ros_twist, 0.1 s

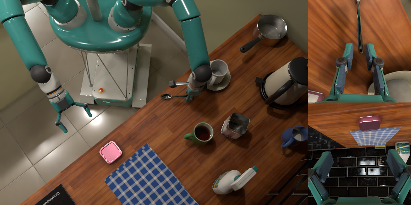R 656 47 133, 58 49 -65, -64 77 1, 96. L 459 479 21, 0 -7 -100, -100 -5 0, 24. Camera 888 349 1139, -32 -2 -95, -8 100 1

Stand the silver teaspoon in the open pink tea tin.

right_twist: {linear: {x: 0.000, y: 0.000, z: 0.000}, angular: {x: 0.00, y: 0.00, z: 0.00}}
right_gripper: {position: 0.096}
left_twist: {linear: {x: 0.001, y: -0.009, z: 0.004}, angular: {x: -0.11, y: 0.01, z: -0.08}}
left_gripper: {position: 0.024}
